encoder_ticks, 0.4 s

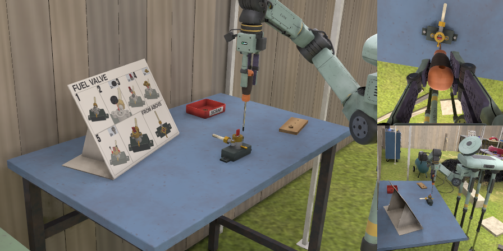R joints 20 118 -57 96 -55 115 74, 543 239 263, 0 0 -100, 30 -95 0, 31. Torso joints 585. Base. Camera -384 1311 631, 70 -63 -35, -66 -75 3
2280,3390,1395,3144,1421,3353,2896,31,585,0,0,2048

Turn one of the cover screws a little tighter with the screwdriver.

2236,3385,1383,3120,1403,3361,2715,0,584,0,0,2048
